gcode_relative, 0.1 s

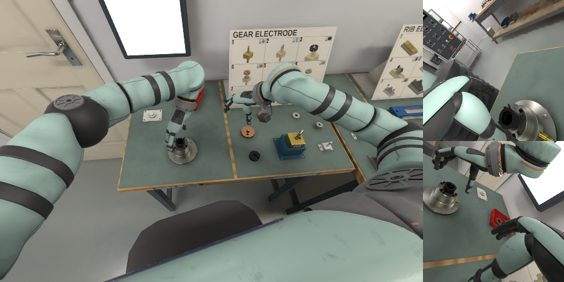R 415 -224 973, 0 0 -100, 82 57 0, 76, tips 13 -5 105, 20 84 105, 5 84 106. L 415 -13 926, -2 3 -100, 76 -65 -3, 81, tips 12 8 104, 20 -86 105, 6 -86 105. Base. Head -17 56. Camera 90 -24 1426, 48 -16 -86, -30 -96 2

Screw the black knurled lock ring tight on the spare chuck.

T1 G91 G1 X0.0 Y0.0 Z0.0 A0.0 B0.0 C0.0 S76.9
T2 G91 G1 X-2.4 Y8.7 Z5.9 A-0.1 B-0.5 C5.9 S80.1
